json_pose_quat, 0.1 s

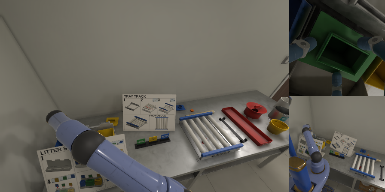R 546 434 157, 22 -6 -97, 1 -100 6, 73, tips 0 -42 146, 37 21 146, -42 24 146. Base. Camera 24 132 827, 77 -18 -61, -23 -97 0
{"arm": {"position": [0.546, 0.434, 0.157], "rotation": [0.029, 0.993, 0.008, 0.111], "gripper": 0.073, "thumb": [0.000, -0.042, 0.146], "index": [0.037, 0.021, 0.146], "middle": [-0.042, 0.024, 0.146]}, "base": [0.000, 0.000, 0.000]}

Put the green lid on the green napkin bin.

{"arm": {"position": [0.549, 0.425, 0.178], "rotation": [0.029, 0.993, 0.008, 0.112], "gripper": 0.074, "index": [0.037, 0.022, 0.146], "middle": [-0.041, 0.023, 0.147]}}
